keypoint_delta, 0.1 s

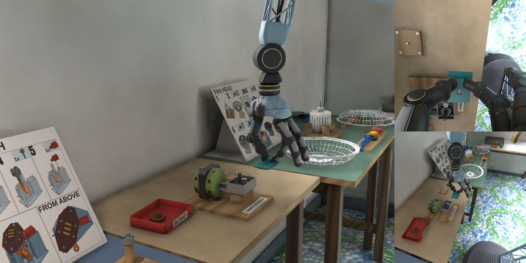R 205 357 1224, 3 100 -1, 84 -3 -55, 10, tips 0 -17 175, 30 94 176, 0 16 178, -30 95 176. Camera 480, -1 23 97, 100 2 0

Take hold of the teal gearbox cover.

R472481483509499494493500504t500515494i500500500m500477490r500500500
